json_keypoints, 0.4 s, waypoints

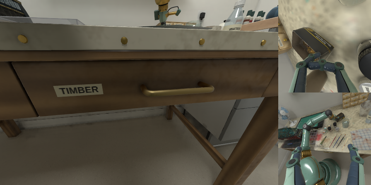R 322 -84 368, 28 77 -57, 79 -52 -32, 83, tips 0 -50 96, 0 49 97. L 618 268 51, 53 12 -84, -82 -19 -55, 0, tips 0 -17 70, 0 -12 98. Head 36 23. Camera 123 55 -27, 74 54 -39, 59 -81 0
{"right": {"points": [287.6, -176.9, 436.1, 280.9, -57.1, 384.3, 362.5, -111.1, 351.6], "thumb": [0.0, -49.5, 96.4], "index": [0.0, 49.0, 96.9]}, "left": {"points": [553.6, 254.4, 151.6, 609.5, 266.3, 45.5, 625.8, 270.2, 56.4], "thumb": [0.0, -17.4, 70.4], "index": [0.0, -12.4, 97.8]}, "head": [0.631, 0.402]}

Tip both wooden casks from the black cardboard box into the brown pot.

{"right": {"points": [287.6, -177.3, 435.9, 280.9, -57.5, 384.3, 362.5, -111.5, 351.6]}, "left": {"points": [554.9, 254.8, 152.6, 610.9, 266.8, 46.6, 627.2, 270.7, 57.5], "thumb": [0.0, -18.7, 69.1], "index": [0.0, -2.4, 95.2]}}
